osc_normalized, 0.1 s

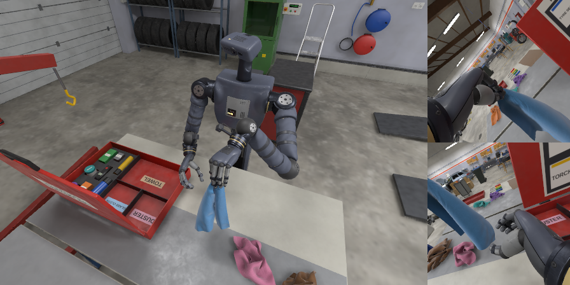R 531 -50 238, 37 77 -52, 90 -43 0, 41, tips 15 19 124, 21 75 125, 4 75 125, -13 76 122, -27 78 109. L 624 76 423, 51 0 -86, -81 32 -49, 0, tips 13 -42 125, 22 -47 124, 3 -53 129, -13 -47 122, -27 -49 109. Base. Camera 1011 228 982, -69 -28 -67, -38 92 1

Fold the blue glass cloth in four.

[-0.005, 0.011, 0.007, 0.005, -0.002, 0.000, 0.14, 0.000, -0.006, -0.001, 0.000, 0.000, 0.000, 0.000, 0.000, 0.000, 0.000, 0.000, 0.000, 0.000, 0.000, 0.000, 0.007, -0.001, 0.000, -0.026, 0.001, 0.040, 0.99, 0.000, 0.000, 0.000, 0.000, 0.000, 0.000, 0.000, 0.000, 0.000, 0.000, 0.000, 0.000, 0.000, 0.000, 0.000, 0.000, 0.000, 0.000]
